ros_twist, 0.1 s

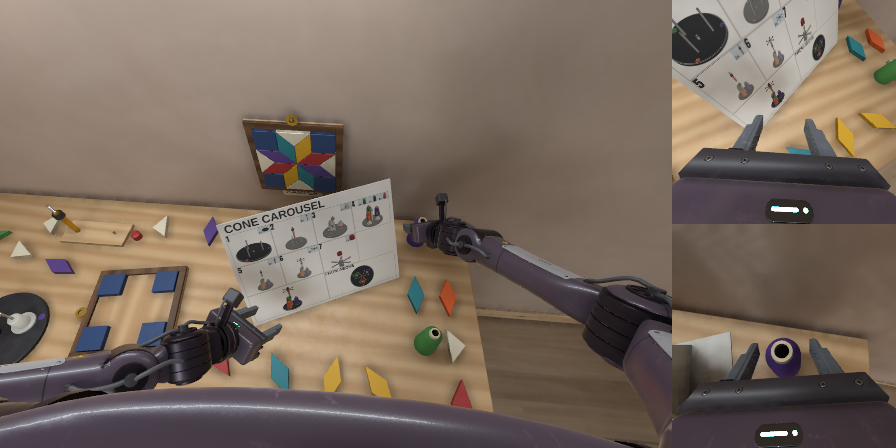R 665 -196 72, 66 17 -73, 26 -97 0, 72. L 325 179 159, 53 -32 -78, -51 -86 0, 59. Base. Camera 127 7 831, 57 5 -82, 8 -100 0

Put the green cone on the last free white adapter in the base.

right_twist: {linear: {x: 0.000, y: 0.000, z: 0.000}, angular: {x: 0.00, y: 0.00, z: 0.00}}
right_gripper: {position: 0.032}
left_twist: {linear: {x: 0.000, y: 0.000, z: 0.000}, angular: {x: 0.00, y: 0.00, z: 0.00}}
left_gripper: {position: 0.059}
cmd_vel: {linear: {x: 0.000, y: 0.000}, angular: {z: 0.00}}
